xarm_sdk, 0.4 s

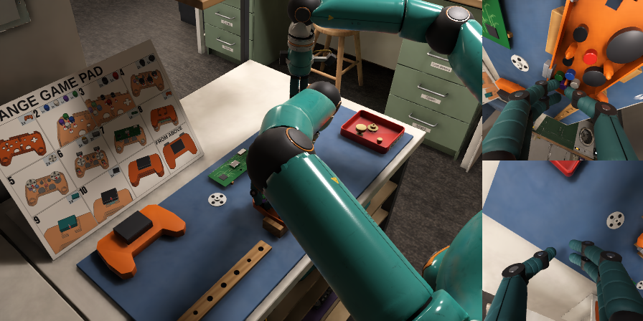R 629 -285 102, 0 0 -100, -61 79 0, 19, tips 0 -19 146, 12 18 147, -12 17 147. L 513 -3 51, 15 53 -84, -92 -23 -31, 5, tips 0 11 146, 12 -12 147, -12 -9 146. Base. Camera 147 525 720, 47 -58 -66, -78 -63 0
right.set_servo_cartesian([628.8, -285.0, 102.2, 180.0, 0.0, -142.1])
right.set_gripper_position(129)
right.move_thumb(0.0, -18.7, 146.0)
right.move_index(11.5, 17.8, 147.2)
right.move_middle(-11.5, 17.4, 146.6)
left.set_servo_cartesian([512.9, -3.3, 51.5, -159.7, 26.8, -66.6])
left.set_gripper_position(31)
left.move_thumb(0.0, 11.2, 145.7)
left.move_index(11.5, -12.1, 147.1)
left.move_middle(-11.5, -9.1, 145.5)
base.move(0.0, 0.0, 0.0)

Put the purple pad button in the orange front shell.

right.set_servo_cartesian([628.8, -285.2, 102.1, 180.0, 0.0, -142.1])
right.set_gripper_position(132)
right.move_thumb(0.0, -18.7, 145.9)
right.move_index(11.5, 17.9, 147.1)
right.move_middle(-11.5, 17.5, 146.5)
left.set_servo_cartesian([512.4, -2.6, 49.6, -159.7, 26.8, -66.6])
left.set_gripper_position(0)
left.move_thumb(0.0, 8.0, 144.6)
left.move_index(11.5, -6.1, 145.1)
left.move_middle(-11.5, -8.1, 145.5)
base.move(0.0, -0.1, 0.0)
